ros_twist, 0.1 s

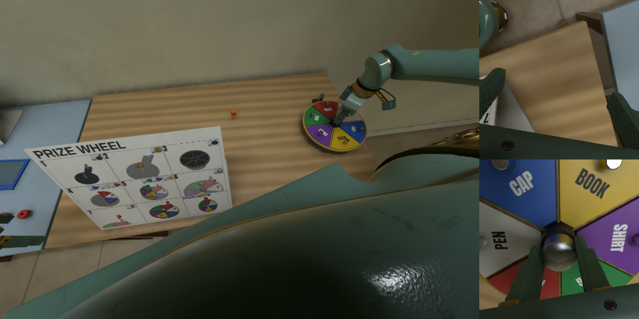R 337 -540 79, 0 0 -100, -44 90 0, 33. L 352 471 126, 0 0 -100, 74 67 0, 110. Base. Camera 116 -25 567, 39 -17 -90, -40 -91 0

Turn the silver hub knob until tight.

right_twist: {linear: {x: 0.000, y: 0.000, z: 0.000}, angular: {x: 0.00, y: 0.00, z: -2.24}}
right_gripper: {position: 0.024}
left_twist: {linear: {x: 0.000, y: 0.000, z: 0.000}, angular: {x: 0.00, y: 0.00, z: 0.00}}
left_gripper: {position: 0.110}
cmd_vel: {linear: {x: 0.000, y: 0.000}, angular: {z: 0.00}}
